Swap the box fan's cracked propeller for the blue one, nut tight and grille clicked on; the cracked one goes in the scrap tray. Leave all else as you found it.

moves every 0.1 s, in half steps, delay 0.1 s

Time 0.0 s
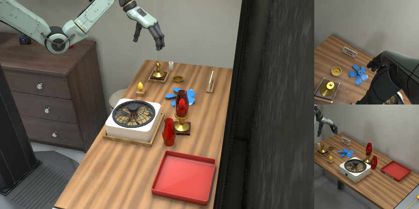C537 R483660586501600501588500453115t519487648i527625649m505626650r484626645e386644567

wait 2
Ri501500500m501500500r500488501
Ri502500500m502500500r500451492
Ri503500500m502500500r502430465
Rm502500500r503442438
Rr503474446
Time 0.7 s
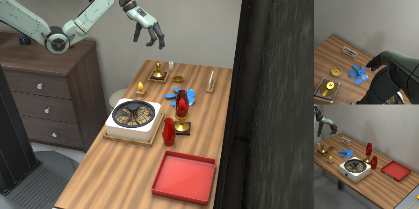C537 R483660586500600501588500453115t519487648i530625649m507626650r484561623e386644567

hold
Rr500500492
hold
B504500500
B515500500
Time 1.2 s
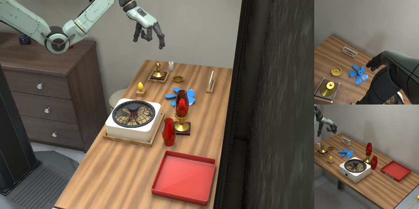C537 R483660586501600501588500453115t519487647i530625649m508626650r486548580e386644567

B528500500
B539500500
B546500500
B549500500
B546500500
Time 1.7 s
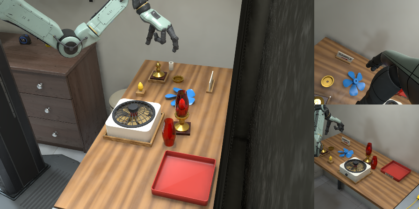C537 R500661576500600501588500453115t519487647i530625649m508626650r486548580e400644559

B537500500
B526500500
B513500500
hold
hold
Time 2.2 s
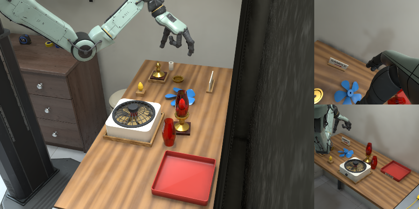C537 R514661569500600501588500453115t519487647i530625649m508626650r486548580e416644550

hold
hold
hold
hold
hold
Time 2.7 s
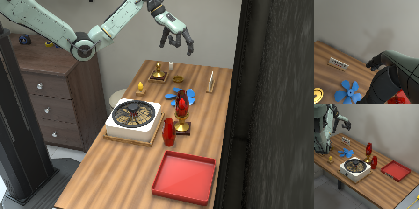C537 R513661569500600501588500453115t519487647i530625649m508626650r486548580e416644550

R486498485500498500500t500501500i500497501m500499500
R473500464500496500500t500504501i500493501m500496500
R462502444500494500500t500507501i500490501m500492500
R452500432500490500500t500509501i500490500m500490500
R444500424500488500500t500511500i500490499m500489500
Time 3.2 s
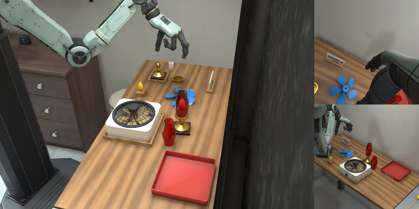C537 R506660560501600501590500456105t520493649i530615650m508620650r486548580e411649546

R441504421501486502500t500511500i500490500m500489500
R442508418501484502500t500511500i500491500m500489500
R442510417500482500500t500505500i500495500m500495500
R440512417498482501500t500504500i500497500m500495500
R440516419499484502500t500504500m500496500
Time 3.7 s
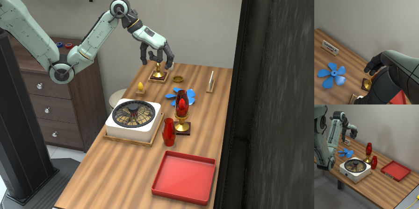C537 R490662537501600501596499471077t520507649i530602650m508605650r486548580e396659532

R441524423501484502500t500504500i500498500m500498500r500500499
R444530424500484500500t501518499i500490499m500492499r500500497
R446540426498484501500t500501500i501500500m500499500r500500499
R450550431499486502500r500500501
R460558447501488502500t499492500i500505500
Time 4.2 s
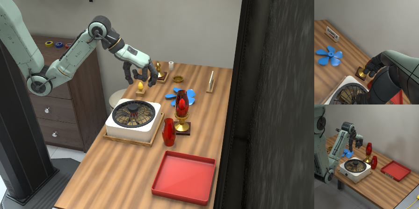C537 R474671516501600501599499487062t520517649i531598650m508599650r487548579e378666522

R473562464500490500500
R486554481
R493540491498498501500
R499520496
R500506500
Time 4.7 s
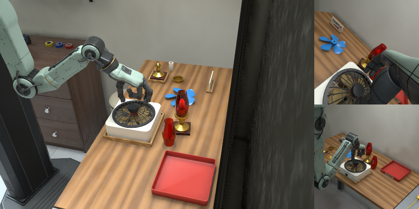C537 R469684509500600501600500493070t519511649i531601650m508601650r486548580e364668522

hold
hold
R492512502t500503500i500498500m500498500
R486524502t500507500i500494500m500495500
R488528501t500510500i500491500m500492500
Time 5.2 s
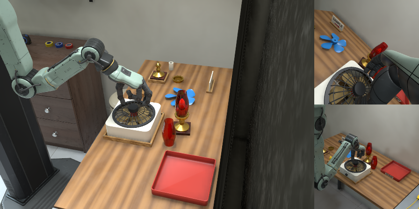C537 R468687509500600501600500493068t519513649i530600650m508600650r486548580e363668522

R492526502t500511500i500490500m500490500
R496522501t500510500i500490500m500489500
R500516500t500509500i500489500m500489500
R500510500t500509500i500489500m500489500
Rt500509500i500489500m500489500
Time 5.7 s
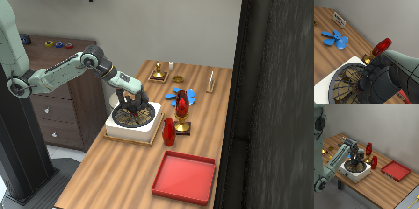C537 R467692509501600501600499493037t520528649i531583650m508585650r486548580e358668523

Ri500501500m500488500
Rt501514496i499494498m500493497r500500498
Rt503531489i498486495m499486493r500500496
Rt505543481i497478492m499480489
Rt505541483i497479493r500500496
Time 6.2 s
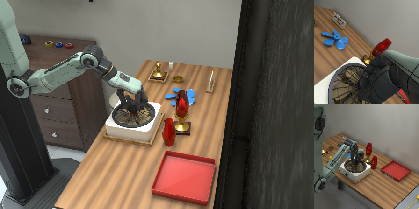C537 R467692509501600501600499493029t520532648i531580650m508581650r487548577e358668523

R499502498t505542483i497477493m499477491r500500497
R499500498r500500497
R499494498i497477492r500501497
R499486498
R499472498500500500500t505542482r500501497
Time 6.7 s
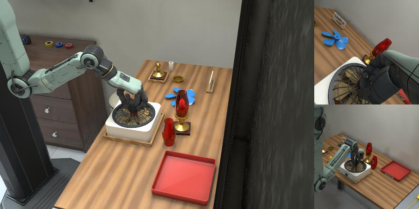C537 R467692509500600501600500493028t520533648i531579650m507581650r486549572e358668523

R498460499
R500454500r500501497
R502452501
R500470500
Rr500501499
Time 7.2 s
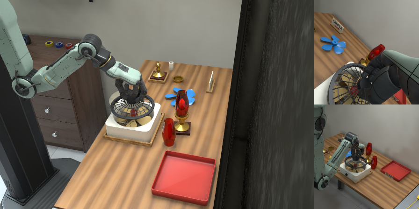C537 R467680509501600501600499493028t520533648i531579650m507581650r486551568e363668522

R500500500
hold
hold
hold
R496490485
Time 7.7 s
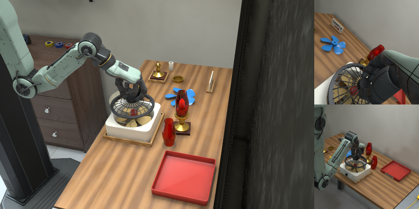C537 R466680509501600501600500493028t520533648i531579650m507581650r486551568e364668522

R493484467
R486486444
R482494426
R480500414
R479506408500500500500
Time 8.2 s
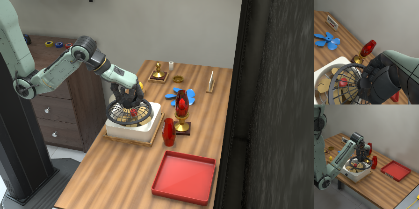C537 R463678495501600501600499494028t520533648i531579650m507581650r486551568e366668520

R476512407
R477518409
R480526412500500500500
R481536416
R481548422
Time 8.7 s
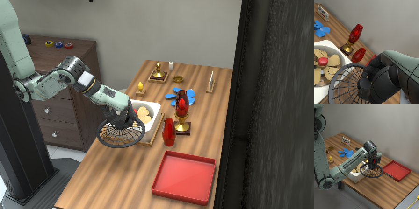C537 R457683470501600502600499494028t520533648i531579650m507581650r486551568e367667514

R481560433
R486574448
R492580465
R497566482
R499546496
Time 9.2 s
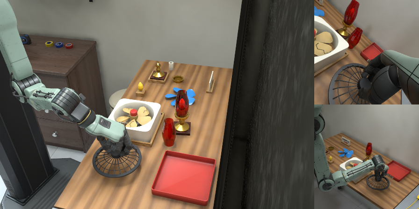C537 R453702454501600503600499494028t520533648i531579650m507581650r486551568e366667512

R499530502
R499520502
R500510500
R501506502
R501504502
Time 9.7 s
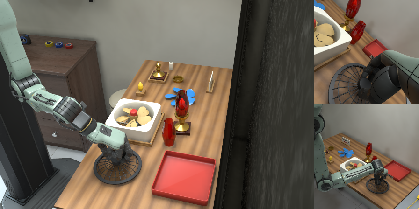C537 R453708454501600502600499494028t520533648i531579650m507580650r486551568e365667513

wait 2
Rt501522494i498488497m501489496
R500502500t500501500i500499500m500499500
Rt500499500i500501500m500501500
hold
Rt500500499i500501500m500501500
Rm500501500
R500494500t500496500i500505500m500505500r500500501
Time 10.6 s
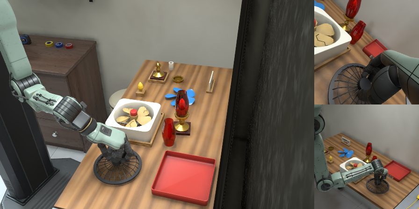C537 R453708454501600502600499494033t520530649i531581650m507582650r486551568e365668513

R501482502t500492500i499509500m500509500r500498505
R502462506500506500500t500489501i499512500m501511500r500499506
R504446513500514500500t500490500i500511500m501510500r500499506
R509442541500524500500t500492500i500508500m501507500r500499506
R515444569499532498500t500496500i500504500m500503500r500499505
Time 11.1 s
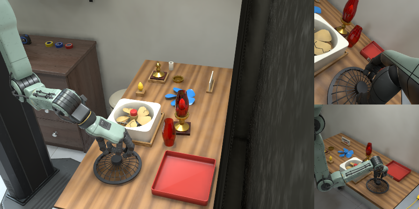C537 R454701456501600502599499488056t519519649i531594650m508594650r486550574e365668514

R517458578499536498500i500501500r500499504
R517474578499536498500
R519484576498536499500
R518488572499536498500
R515492570499534498500
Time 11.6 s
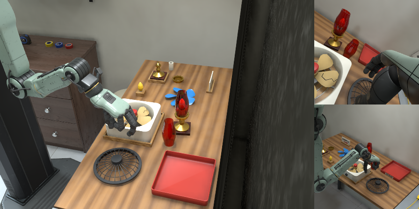C537 R458690476503600499590497456063t519515649i531597650m508597650r487548579e358668522

R518494572499532498500
R518496574499532498500
R519500576500532500500
R519502578502528499500
R518504574502524499500
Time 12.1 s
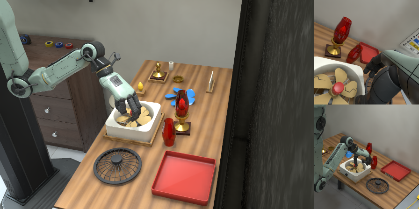C537 R463689496504600496570494429063t519515649i531597650m508597650r487548579e359668523

R515510556500518500500
R510516535500510500500
R504510515502504501500
R501502504
hold
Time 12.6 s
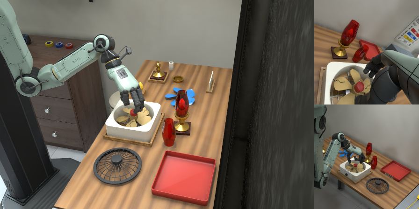C537 R466691509504600496559494420063t519515649i531597650m508597650r487548579e364668525

R499500498500500500500
R500500500
R500502500t500502500i500498500m501498500
R499512498t500506500i500495500m501494500
R501524498t500509500i500492500m500491500
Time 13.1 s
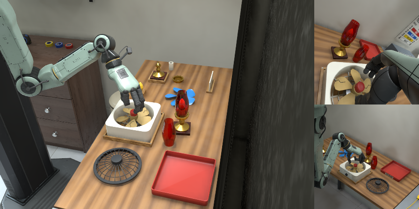C537 R466692509504600496559494420061t519516649i531596650m508596650r487548579e364668525

R502526499t500511500i500490500m500490500
R500524500t500511500i500489500m500490500
R500520500t500510500i500489500m500489500
R500514500t500510500i500489500m500489500
Rt500510500i500489500m500489500
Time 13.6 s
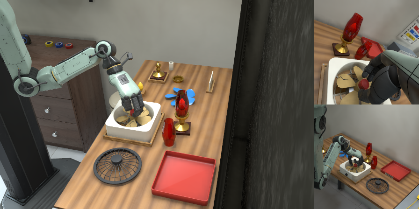C537 R466698509504600496559494420029t520532649i531580650m508580650r487548579e362668524

Rt500506500i500497500m500499499
Rt501510497i499495498m499494497r500500499
Rt503526490i497487495m499486493r500500497
Rt504535484i497481492m499481491r500500496
Rt503528489i498485494m499485493
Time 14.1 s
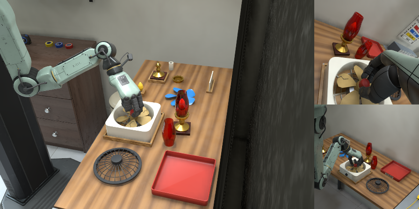C537 R466699509504600496559494419020t520537648i531576650m508576650r487549577e362668524

Rt502527490r500500497
R500498500500496500500i497485495r500500497
R500500500500470500500r500500497
R498500499500444500500r500501497
R498498499500436500500t502530488i498483495m501485494r500501497
R500500500499438498500t499534485i497480493m501484493r500501497
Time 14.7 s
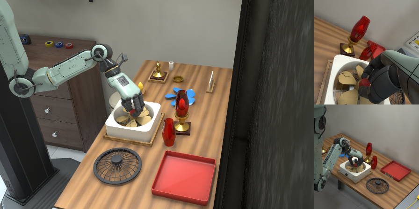C537 R466699509504600497575495434019t523537648i531576650m506575649r487549572e357668524

R501500502499440498500t497538482i497477491m500483492r500501497
R501500502502442499500t496538482r500501498
R502500501502444499500r500502499
R502500499500444500500t497532487i496482494m501484493r500502499
R502500499500442500500t499532487i496485495m501484493
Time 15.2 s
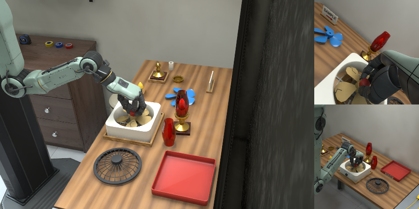C537 R466699509505600500599495486018t521538648i532574649m506575649r486551568e352668524

R501500498500442500500t501536484i496483494m501482492
R501500498500456500500t503539483i497481493m500480491
R502500499500480500500t503539482
R502500499
hold
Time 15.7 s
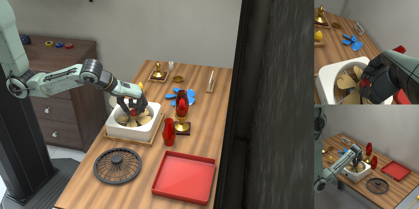C537 R466699509505600502596494528018t519537648i532574649m507575650r486552567e358668523

hold
Rt501521493i498491497m500490496
R502498499t500499500i500499500m500499500
Ri500501500m500501500
hold
Rt500501500i500501500m500501500
R499500504i500501500m500501500
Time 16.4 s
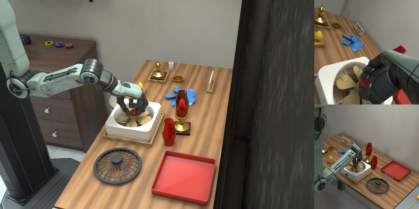C537 R467698509505600502596495528023t519534648i532575650m507577650r486552567e358668523

R498500523500500506500t500497500i500505500m500505500r500500501
R502500543499500511500t500492500i499509500m501510500r500498505
R534500540498500507500t500488500i499511500m501513499r500499506
R558500523t500492500i499508500m501507500r500499506
R533500493t500497500m501502500r500499506
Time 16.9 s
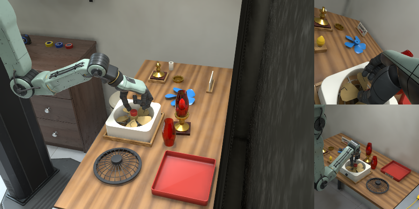C537 R471698517500600501596500528044t519525648i532586650m507589650r486551572e362668522

R493498469r500498505
R488498456m500499500r500498504
R504500453t493498500m500499500
R528500459t490500500
R539500467t487506499r500500501
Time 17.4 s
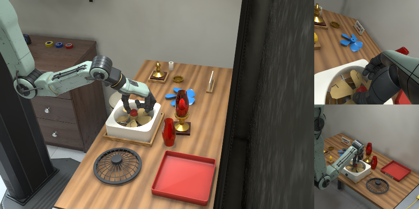C537 R473698510500600501596500527054t527515649i531588650m508589650r487548579e366668520

R501502473t490514499
R450502485t497513499
R439498534t503503500
R464496579t505499500
R517500568
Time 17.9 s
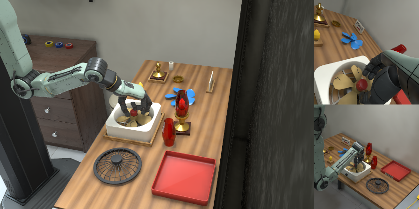C537 R467698510501600501596499528043t516526648i531588650m508588650r487548580e363668521

R557502534
R538502494
R495500468
R484498457
R502500454t494496500
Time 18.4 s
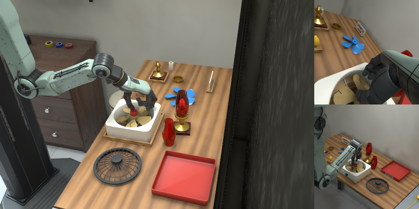C537 R472698514500600501596500528042t527527648i531588650m508588650r487548580e365668521

R530500457t488496500
R539500462t487502500
R501502466t486514499
R453500482t494518499
R441498535t500507500
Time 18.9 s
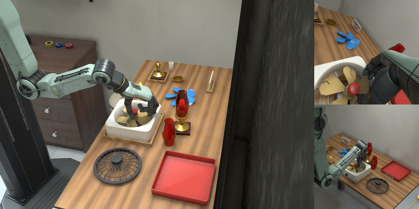C537 R473699504500600501596500528048t516522648i531588650m508588650r487548580e369667519

R466496578t504501500
R519500567
R557504532t503498500
R536502494
R495500468
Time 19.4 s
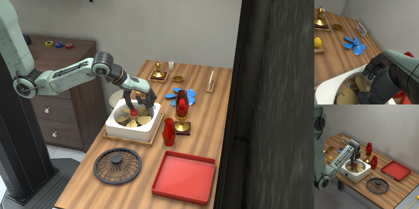C537 R474698517500600501596500528045t519524648i531588650m508588650r487548580e365668521

R486498456
R501500452t493497500
R528500457t489498500
R540500464t487504500
R502500470t488514499
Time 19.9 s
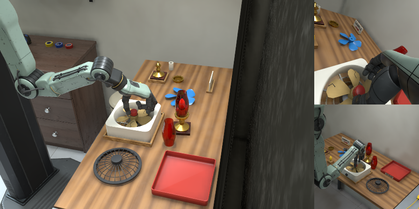C537 R474698508500600501596500527059t521510649i531588650m508588650r487548580e368668520

R453500486t496515499
R441498535t502505499
R465496576t505500500
R518500566
R559504532
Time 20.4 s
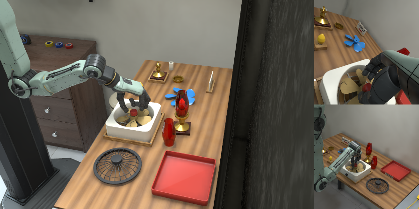C537 R467698515501600501596499528044t518525648i531588650m508588650r487548580e360668522

R538502494t501499500
R495498468
R486498456
R501500452t493496501
R528500457t490497500
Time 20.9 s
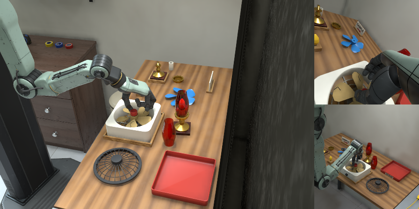C537 R472698512500600501596500528046t528523649i531588650m508588650r487548580e365668521

R538500467t487503499
R501502473t489512499
R450502485t497512499
R439498534t502504500
R463496575t505500500
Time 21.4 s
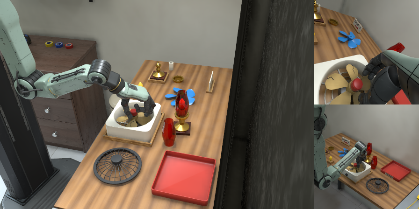C537 R469698506500600501596499528045t514525648i531588650m508588650r487548580e366668520

R518500566
R559504532
R538502494
R493500469
R486498456
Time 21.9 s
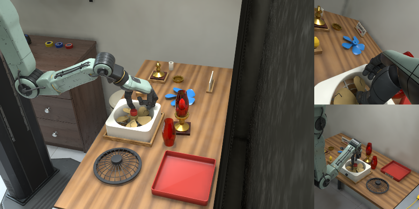C537 R474698515500600501596500528044t524525648i531588650m508588650r487548580e366668521

R504498453t493498500
R530500459t489499500
R540500466t487506500
R501500473t490515499
R453500486t498514499
